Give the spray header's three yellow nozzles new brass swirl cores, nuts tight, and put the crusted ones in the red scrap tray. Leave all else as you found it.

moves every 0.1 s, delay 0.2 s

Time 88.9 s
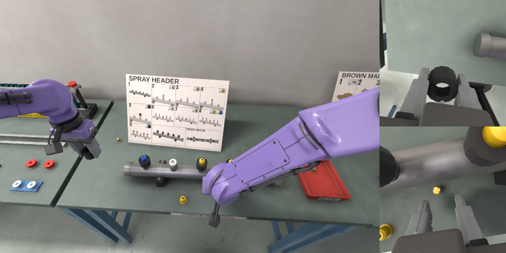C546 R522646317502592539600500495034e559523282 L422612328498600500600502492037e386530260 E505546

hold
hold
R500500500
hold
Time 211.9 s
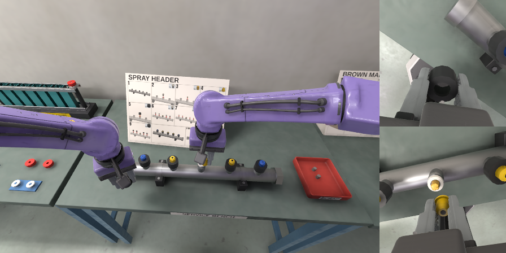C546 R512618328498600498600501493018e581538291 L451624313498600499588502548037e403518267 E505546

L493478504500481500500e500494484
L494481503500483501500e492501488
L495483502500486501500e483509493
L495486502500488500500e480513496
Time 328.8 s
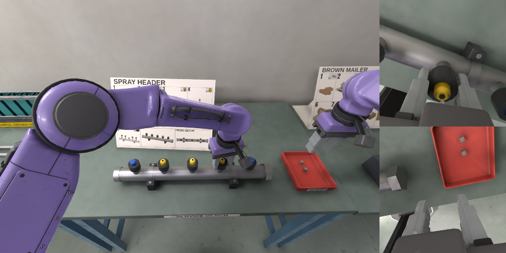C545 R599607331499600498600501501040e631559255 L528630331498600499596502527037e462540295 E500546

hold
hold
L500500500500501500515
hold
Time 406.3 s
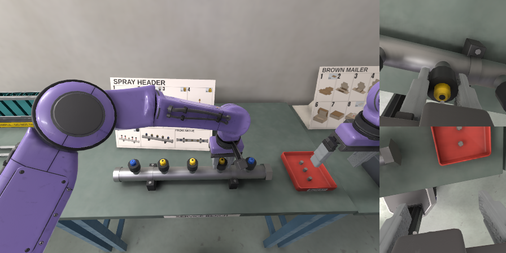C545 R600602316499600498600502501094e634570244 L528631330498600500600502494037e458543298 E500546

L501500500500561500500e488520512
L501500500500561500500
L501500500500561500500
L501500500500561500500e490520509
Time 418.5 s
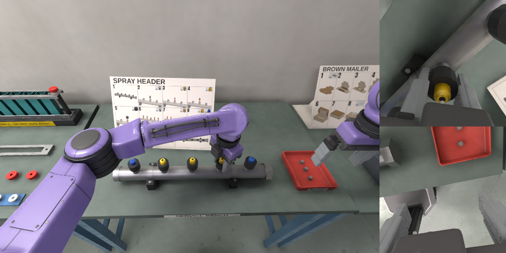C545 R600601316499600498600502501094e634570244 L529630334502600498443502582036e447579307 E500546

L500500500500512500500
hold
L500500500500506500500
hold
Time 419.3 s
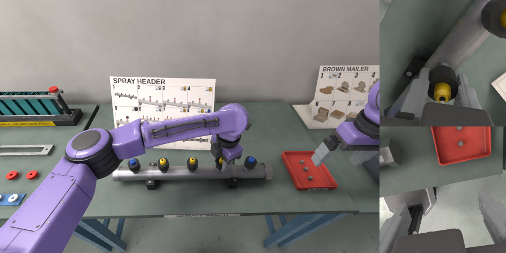C545 R600601316499600498600502501094e634570244 L529630333502600498452502588036e447579307 E500546

L500499500500513500500
L500499500500514500500
hold
L500499500500508500500
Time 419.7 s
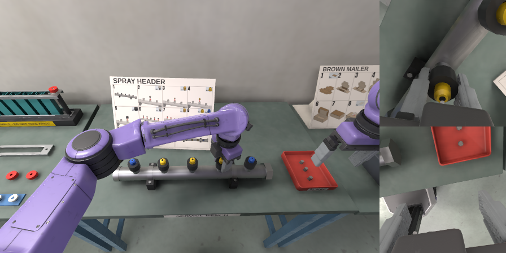C545 R600601316498600498600502501094e634570244 L529630333501600498460502591037e448579307 E500546

hold
hold
hold
hold
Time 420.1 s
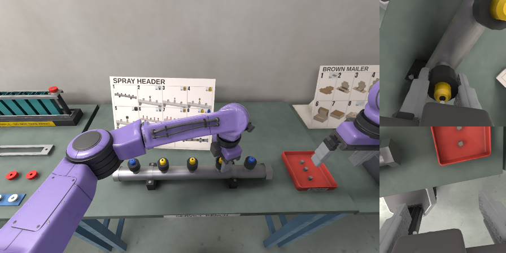C545 R600601316498600498600502501094e634570244 L529630333501600498464502593037e448580307 E500546

hold
L499499500
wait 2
L499499500500505500500
L499499500500508500500e500504500
L499499500500512500500
L499499500500513500500
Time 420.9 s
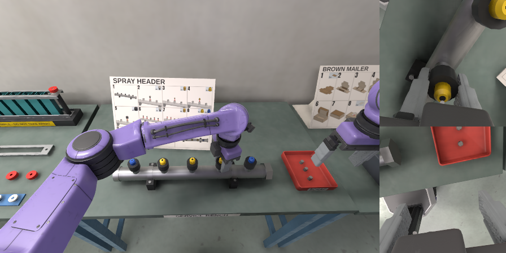C545 R599601316498600498600502501094e634569244 L529630333501600498467502595037e447580307 E500546

hold
L499499500500507500500
hold
hold
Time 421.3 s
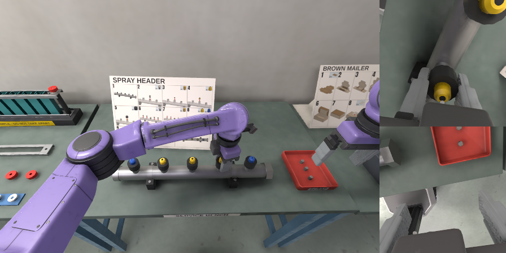C545 R600600316498600498600502501094e634569244 L529629333501600498475502597037e448580307 E500546

hold
L499499500500505500500
L499499500500508500500
L499499500500511500500
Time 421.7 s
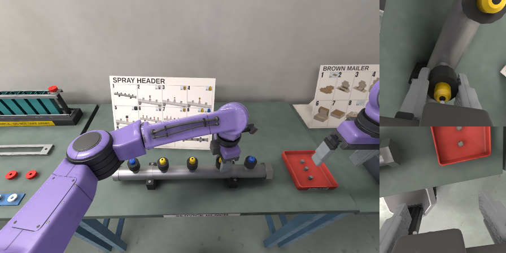C545 R600600316498600498600502501094e634569244 L529629333501600498477503597037e447580307 E500546

L499499500500512500500
L499499501500510500500
hold
hold
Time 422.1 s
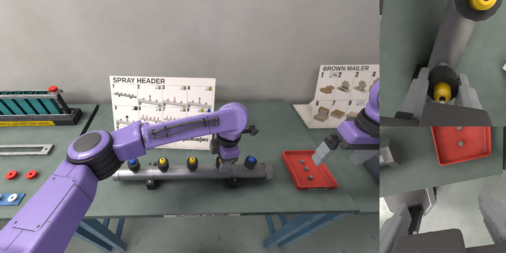C545 R600600316498600498600502501094e634569244 L529629333501600497487503599038e448581307 E500546

hold
hold
L500499501500501500514
L500499501500501500507
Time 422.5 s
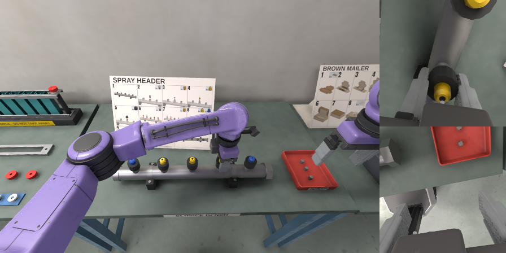C545 R600600316498600498600502501094e634569244 L529629333501600497489503599038e448581307 E500546

L500500500
hold
hold
hold
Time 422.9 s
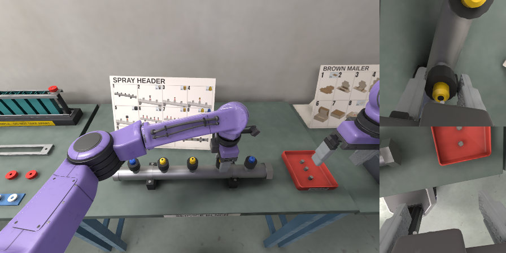C545 R600600316498600498600502501094e634569244 L529629333500600497489503599044e448581307 E500546

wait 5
L500500499500492500500e501502500
L500500499500483500500
L500500499500476500500
L500500500500475500500
L499500500500481500500
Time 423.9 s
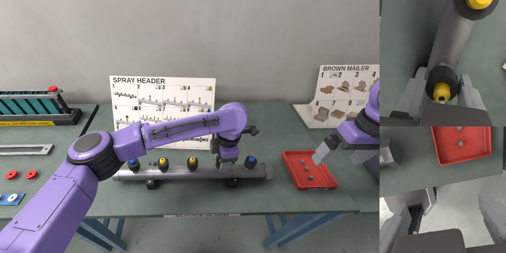C545 R600600316499600498600502501094e634569244 L529629333501600498477503597044e448580307 E500546

hold
hold
L500500500
hold
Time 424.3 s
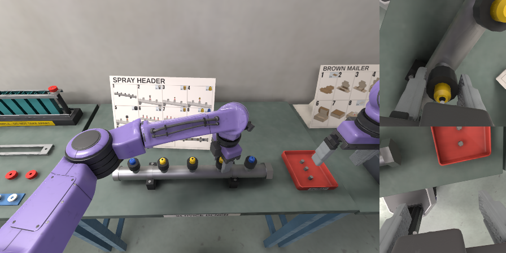C545 R600600316499600498600502501094e634569244 L529629333501600498461503592044e447579307 E500546

hold
L500500500500500500460
L500500500500500500460
L500500500500500500461
hold
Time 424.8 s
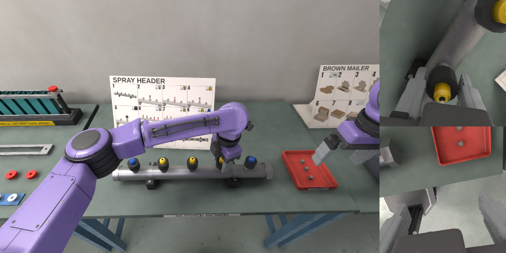C545 R600600316499600498600502501094e634569244 L529629333501600498461503592036e448579307 E500546

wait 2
L500500500501502500500
L500500500500505500500
L500500500500508500500
L500500500500510500500
L500500500500510500500
hold
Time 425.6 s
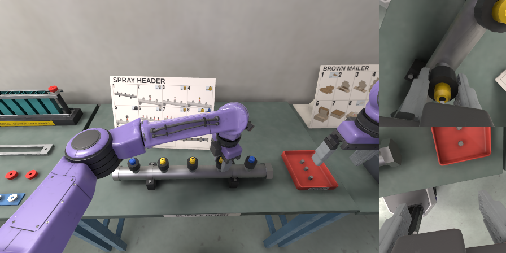C545 R600600316498600498600502501094e634569244 L529629333501600498463503593037e448579307 E500546

hold
hold
hold
L499500500500502500517
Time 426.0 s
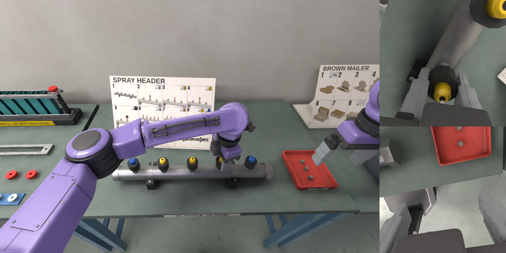C545 R600600316499600498600502501094e634569244 L529629333501600498468502595037e448579307 E500546

Le499504499
hold
hold
hold
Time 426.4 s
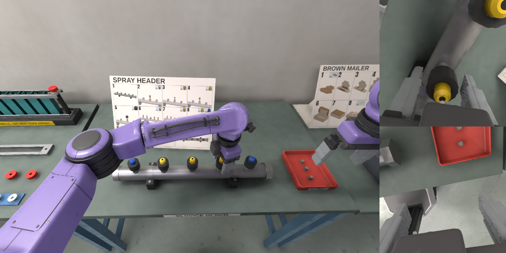C545 R600601316498600498600502501094e634570244 L529630333501600498469503595054e448581307 E500546

hold
hold
L500495500500498500500
L500490500500496500500
L500483500500492500500
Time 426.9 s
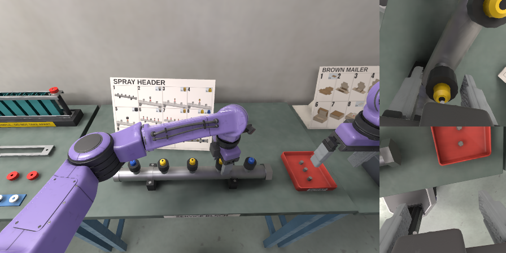C545 R600602316498600498600502501094e634570244 L529631333501600498469503595054e448582307 E500546

L500478500500489500500
L500472499500485500500
L498468500500483500500e498477500
L493466500500480500500
